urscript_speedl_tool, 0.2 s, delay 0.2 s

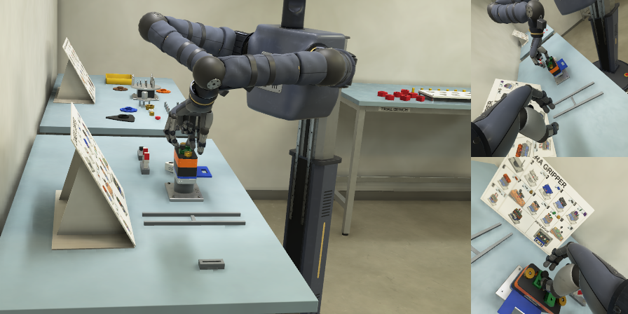R -119 476 1849, 0 100 0, -95 0 -31, 22, tips 15 29 125, 24 64 125, 7 66 125, -10 41 58, -22 41 53. L -59 403 1537, 0 100 0, 30 0 -96, 26, tips 14 -26 124, 24 -67 125, 6 -67 125, -10 -40 66, -22 -39 60. Base. Camera 1490, 2 27 96, 100 -8 0

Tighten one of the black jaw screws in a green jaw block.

speedl(in_tool([-0.001, 0.000, -0.004, 0.02, -0.01, -2.05]), a=5) # right
rq_move(199) # right
set_thumb([0.000, 0.006, -0.002]) # right
set_index([0.000, 0.000, 0.000]) # right
set_middle([0.000, 0.000, 0.000]) # right
set_ring([0.000, 0.000, 0.007]) # right
set_little([0.000, 0.000, 0.000]) # right
speedl(in_tool([0.000, 0.000, 0.000, 0.00, 0.00, 0.00]), a=5) # left
rq_move(185) # left
set_thumb([0.000, 0.000, 0.000]) # left
set_index([0.000, 0.000, 0.000]) # left
set_middle([0.000, 0.000, 0.000]) # left
set_ring([0.000, 0.000, 0.000]) # left
set_little([0.000, 0.000, 0.000]) # left
set_base([0.000, 0.000, 0.00])
